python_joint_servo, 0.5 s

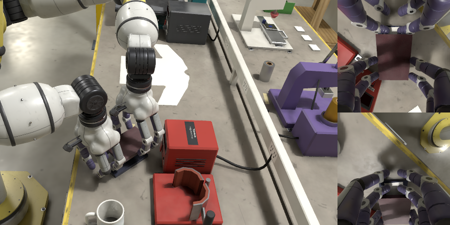R joints 95 6 -90 72 -84 85 78, 762 88 915, 3 12 -99, -98 21 0, 23, tips 30 -24 235, 29 24 235, -29 25 235, -29 -24 235. L joints 113 28 -114 83 -69 81 -142, 789 240 950, 0 0 -100, -98 19 0, 103, tips 30 65 235, 29 -64 234, -29 -64 235, -29 65 235. Torso joints 564. Camera 1296 -501 1842, -35 68 -64, 83 54 12
right.servo_j([1.659, 0.100, -1.564, 1.252, -1.468, 1.487, 1.365])
right.gripper.move(0.023)
right.move_thumb(0.030, -0.024, 0.235)
right.move_index(0.029, 0.024, 0.235)
right.move_middle(-0.029, 0.025, 0.235)
right.move_ring(-0.029, -0.024, 0.235)
left.servo_j([1.968, 0.496, -1.983, 1.448, -1.196, 1.411, -2.481])
left.gripper.move(0.103)
left.move_thumb(0.030, 0.065, 0.235)
left.move_index(0.029, -0.064, 0.234)
left.move_middle(-0.029, -0.064, 0.235)
left.move_ring(-0.029, 0.065, 0.235)
torso.move(0.564)

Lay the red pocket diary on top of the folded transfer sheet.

right.servo_j([1.656, 0.095, -1.569, 1.247, -1.470, 1.490, 1.364])
right.move_middle(-0.029, 0.027, 0.236)
right.move_ring(-0.029, -0.026, 0.236)
left.servo_j([1.947, 0.492, -1.985, 1.446, -1.212, 1.395, -2.491])
left.gripper.move(0.089)
left.move_thumb(0.030, 0.046, 0.232)
left.move_index(0.029, -0.036, 0.230)
left.move_middle(-0.029, -0.036, 0.230)
left.move_ring(-0.029, 0.038, 0.231)
